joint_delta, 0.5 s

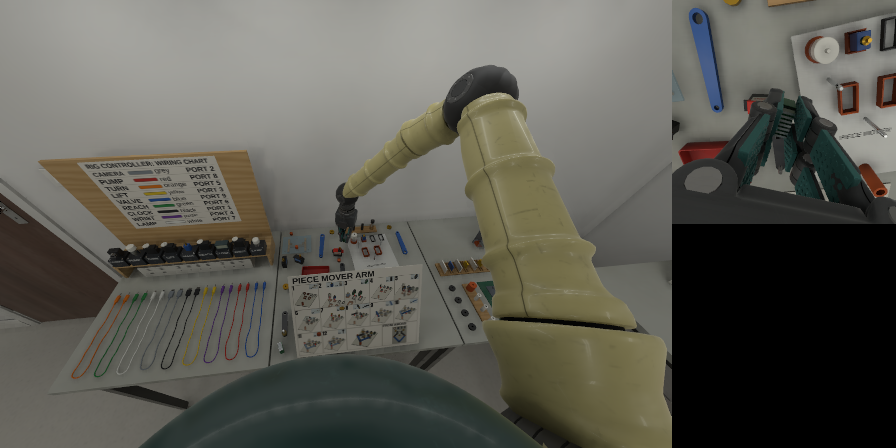R joints 113 11 26 91 -52 -37 69, 787 -107 116, 0 0 -100, -39 -92 0, 13. Torso joints 782. Base. Head -5 45. Camera 131 -8 853, 70 -6 -71, -9 -100 0

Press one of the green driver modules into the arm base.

R475576529461454449255487 T502 B500500500
